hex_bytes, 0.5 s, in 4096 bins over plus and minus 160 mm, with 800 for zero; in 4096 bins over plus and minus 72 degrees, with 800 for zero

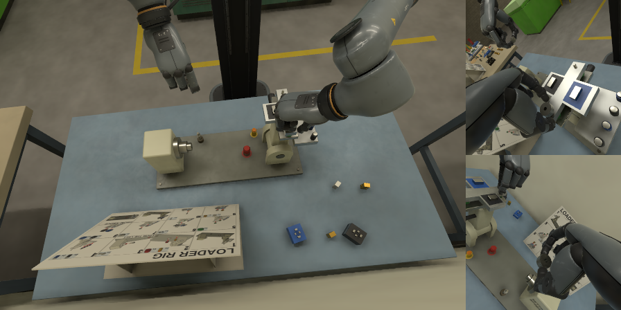R -133 431 374, 0 100 0, 35 0 -94, 10, tips 17 28 108, 25 63 109, 6 45 64, -14 43 56. L 112 474 279, 1 100 -1, 93 -2 -38, 19, tips 17 -22 124, 26 -69 125, 6 -45 66, -13 -41 59. Base. Camera 752, -5 92 40, 100 5 0

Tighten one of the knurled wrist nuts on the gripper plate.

800800800800800800FFF8008008008008008008008008008008008008058308077FE808230C758008008007FC7FE80080080484A80480A833800800801
